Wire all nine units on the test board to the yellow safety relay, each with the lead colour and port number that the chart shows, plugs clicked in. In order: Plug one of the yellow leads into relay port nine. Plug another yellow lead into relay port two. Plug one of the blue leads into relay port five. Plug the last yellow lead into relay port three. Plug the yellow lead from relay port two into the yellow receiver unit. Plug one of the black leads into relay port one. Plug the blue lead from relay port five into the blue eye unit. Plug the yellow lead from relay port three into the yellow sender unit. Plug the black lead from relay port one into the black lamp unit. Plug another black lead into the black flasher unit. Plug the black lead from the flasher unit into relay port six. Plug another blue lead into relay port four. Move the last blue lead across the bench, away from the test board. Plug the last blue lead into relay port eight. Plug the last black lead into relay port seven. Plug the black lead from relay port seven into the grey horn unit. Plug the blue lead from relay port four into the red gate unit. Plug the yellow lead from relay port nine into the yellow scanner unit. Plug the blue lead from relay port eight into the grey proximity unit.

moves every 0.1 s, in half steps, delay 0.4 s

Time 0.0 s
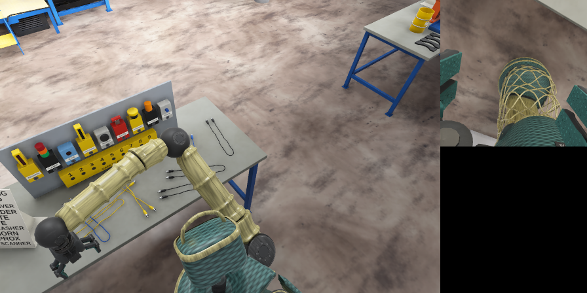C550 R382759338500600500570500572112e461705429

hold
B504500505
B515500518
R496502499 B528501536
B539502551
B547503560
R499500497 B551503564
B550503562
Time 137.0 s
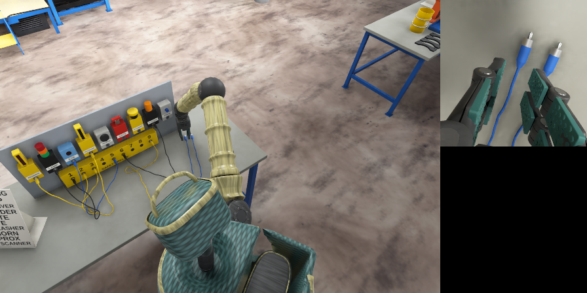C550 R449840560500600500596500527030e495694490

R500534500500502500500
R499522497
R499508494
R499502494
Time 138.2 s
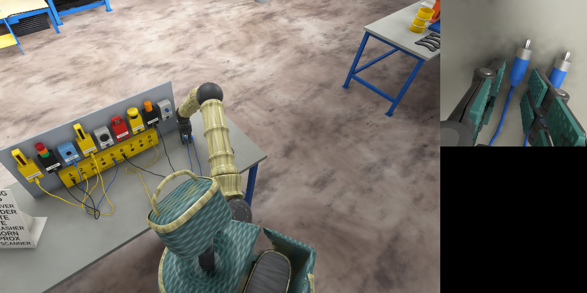C550 R450852562500600500597500524024e492703493

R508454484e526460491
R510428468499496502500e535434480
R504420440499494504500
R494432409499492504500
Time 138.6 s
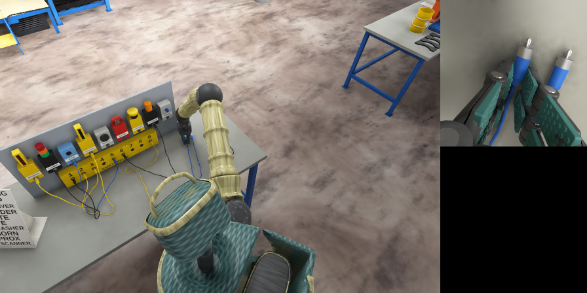C550 R450851562500600500597500524013e492704493

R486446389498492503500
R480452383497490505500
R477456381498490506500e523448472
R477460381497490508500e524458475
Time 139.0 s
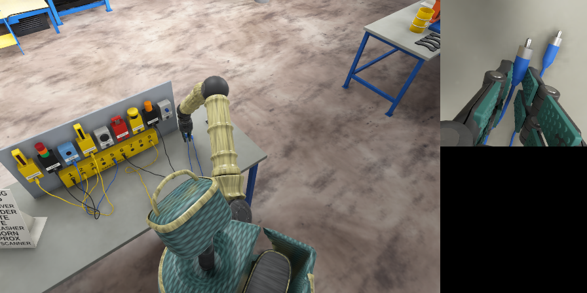C550 R452839555498600500596502526015e498690489

R466466386496488507500e519466479
R456472393496488507500
R444480404494488508500
R436488416495488511500
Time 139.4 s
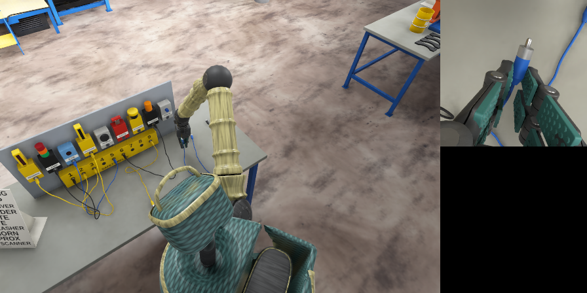C550 R449829533493600499594507533013e500672479

R428498428495490511500
R418504435494490508500
R405502436494488508500
R397502438496488509500
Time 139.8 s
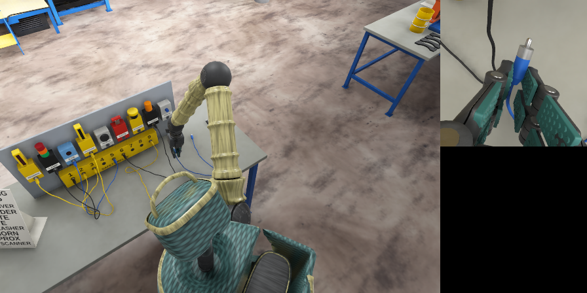C550 R439822509488599497591512541013e499664473

R395502441496490509500e457528510
R395504448496490509500
R396508454496490509500
R397510452494492508500
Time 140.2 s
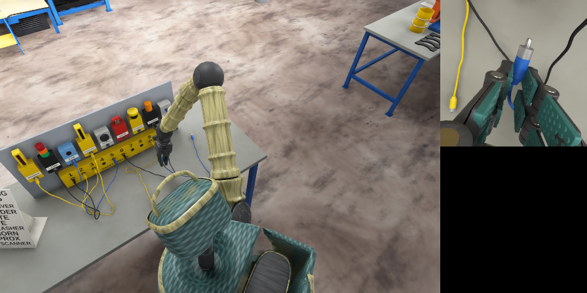C550 R422822495482598492586519547013e491664472

R393508452497492508500
R389508457498494506500
R387518477499496504500
R387532506
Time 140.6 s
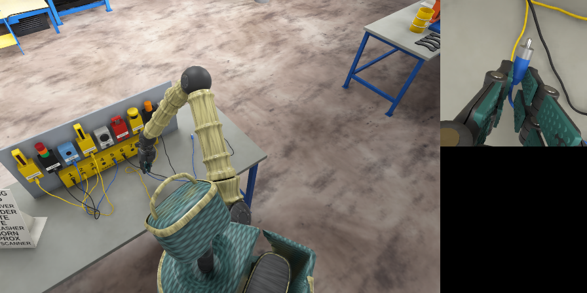C550 R400824483478597488581525553013e479669472

R392542531
R399544546e444584518
R412538552e456582519
R427528555e462570513
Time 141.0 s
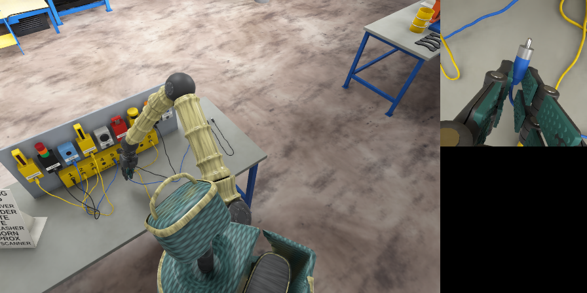C550 R380825475476596486578528556013e463676471

R444518547e473554508
R462510535e482536505
R479504520e489520502
R492500509e496506499
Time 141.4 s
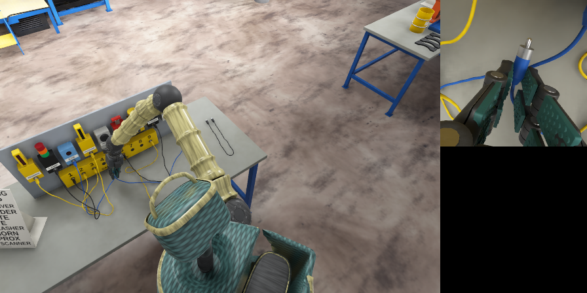C550 R355835484476596485577529557013e450692473

Re500502500
hold
hold
hold
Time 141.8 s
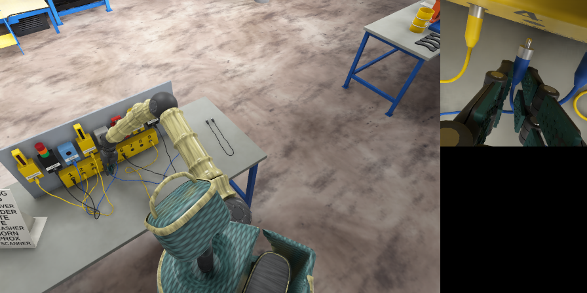C550 R347838491475596485577529556013e446701474

hold
R502498501
R503498502
hold
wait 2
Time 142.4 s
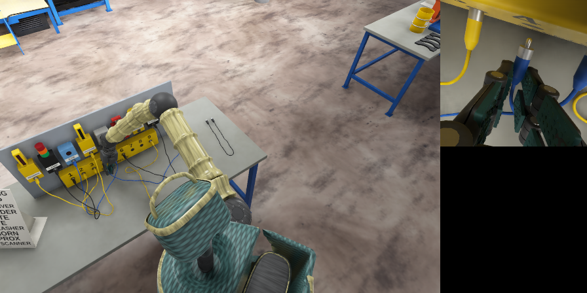C550 R346838492475596485577529556013e446701474

R495502497
R493504496
R493504500
R491500506
R492498509
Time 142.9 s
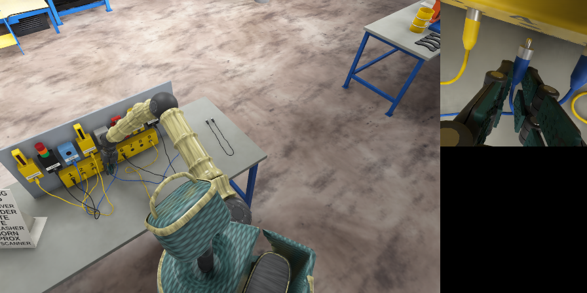C550 R347838492475596485577529556013e446701475

R493498510
R496498507
R497498505502502501500
R498496503503502502500
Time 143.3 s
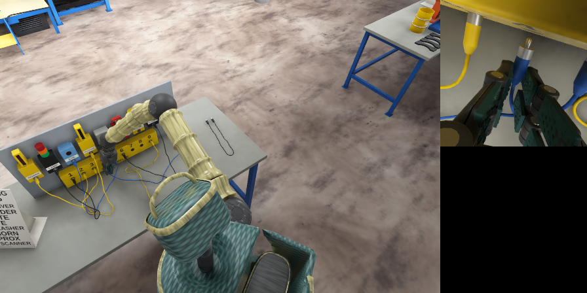C550 R345839493475596485577529556013e445702474

R497496505505502503500
R492492512506502506500
R490490518506502506500
R490490518
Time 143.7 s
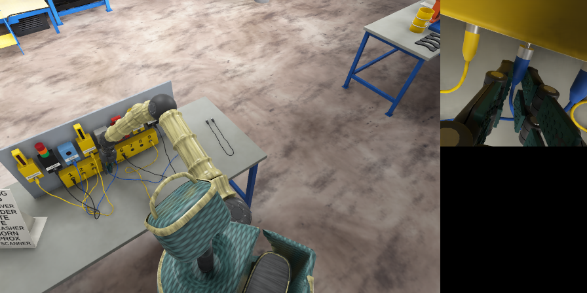C550 R344838494475596485577529556013e444703474

R492494512
R498496503503502502500
R499496502
R500496500
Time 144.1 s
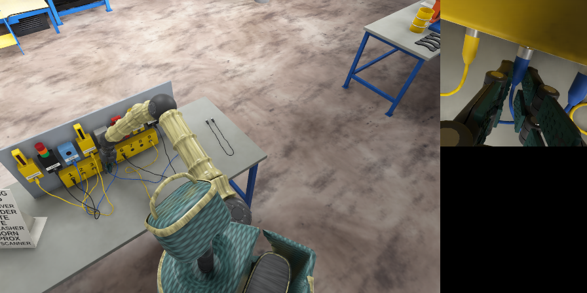C550 R344838495473595487577530556013e445703474

hold
hold
R500496500502500501517
hold
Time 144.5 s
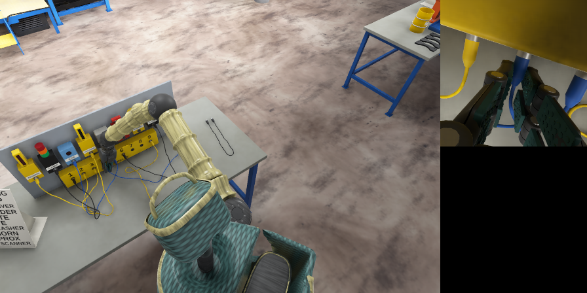C550 R343838496472595488577530556013e445702474

hold
hold
R500500500
hold
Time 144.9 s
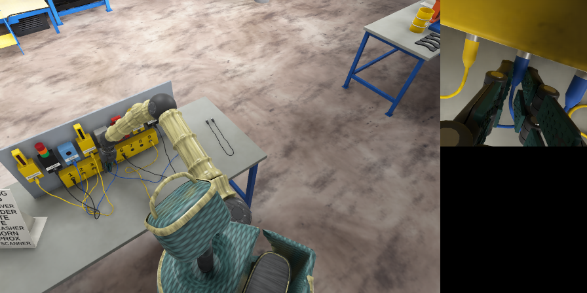C550 R343838496472595488577530556018e445702474

hold
hold
R511490488
R527478475
R551462460501494498500
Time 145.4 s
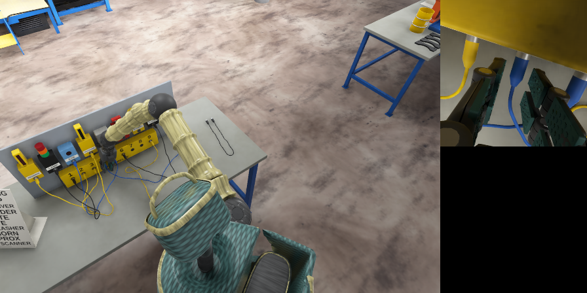C550 R343837496472595489577530556030e445702474

R572450450502486497500
R586444444502480494500
R589444439503476492500
R579448425504472491500
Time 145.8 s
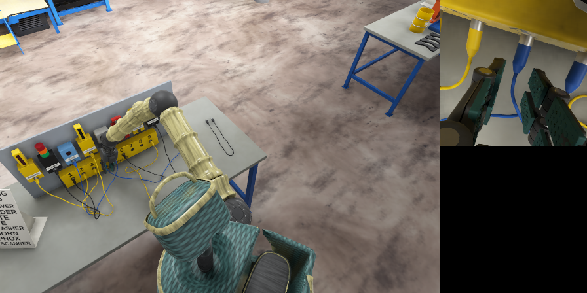C550 R346836494471595489577530556030e446698474

R564454413505470489500
R550460404505468489500e511438462
R540464397505466489500e504444459
R536468396507466490500
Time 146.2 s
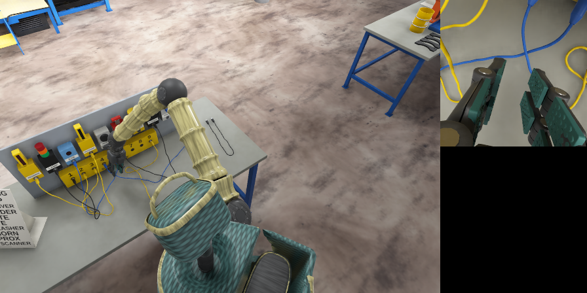C550 R363825482476596488570526567030e457681471

R530470395506466492500
R525470394507464493500
R524470393507464493500
R525472394508466491500
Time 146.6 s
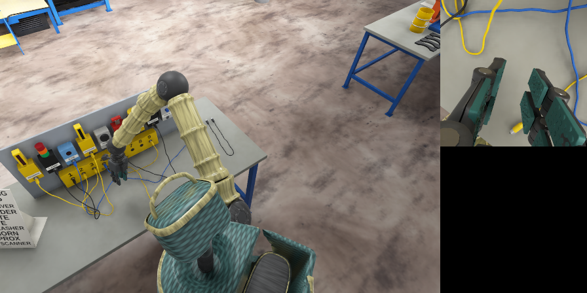C550 R375815460486598487552518584030e460667463

R523472395507468493500e481456432
R522472392508468496500e485458429
R523470390508470496500e486458423
R523470390508474496500
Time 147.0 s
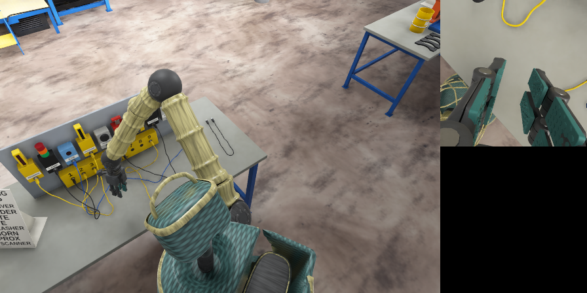C550 R381809437493599491530511595030e456656449

R520470391505476496500
R517472403504480498500
R515478421504486498500
R510484442501492498500
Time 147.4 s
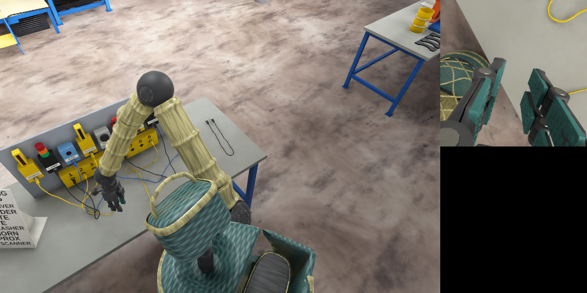C550 R386803414498600497508503600030e452646432

R505490460
R502494482
R501498496
hold
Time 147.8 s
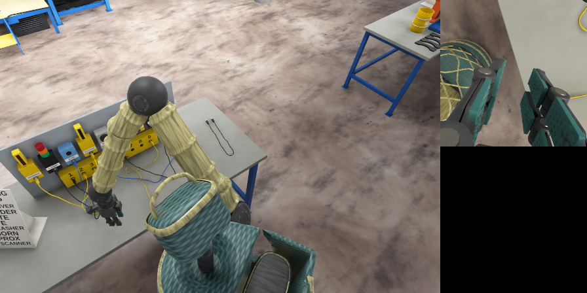C550 R390797395500600501495499600030e450638415

hold
B500500498
B500500493
B500500486
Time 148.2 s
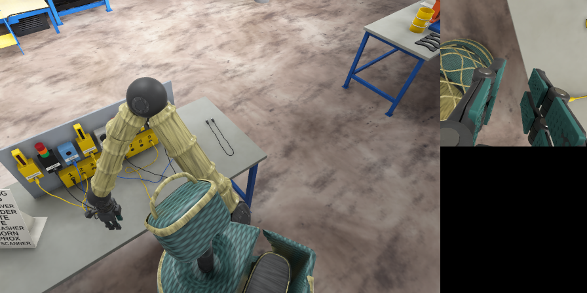C550 R390796392500600500494500600030e451637412

B500500478
R502500501 B500500470
B500500463
B500500457
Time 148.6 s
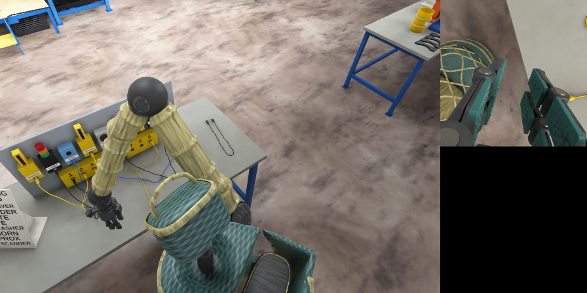C550 R391796392500600500495500600030e451637413

B500500450
B500500443
R502500501 B500500438
B500500433
